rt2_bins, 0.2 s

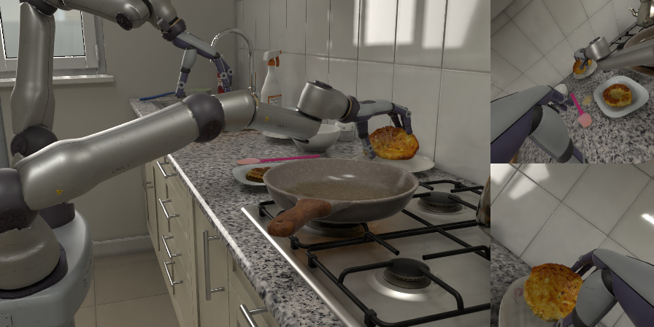R 868 -1 79, 54 8 -84, 83 12 55, 91, tips 16 -5 136, 27 101 138, 6 105 138, -16 96 134. L 437 155 205, 0 0 -100, -100 0 0, 106, tips 17 12 136, 28 -115 137, 5 -116 138, -18 -116 134. Camera 197 -1093 350, 26 93 -26, 96 -27 -2

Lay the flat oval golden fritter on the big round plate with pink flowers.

0 132 131 117 128 128 128 71 128 128 128 128 128 128 128 128 128 128 128 128 128 128 128 128 128 128 0 128 128 128 128 128 128 128 128 128 128 128 128
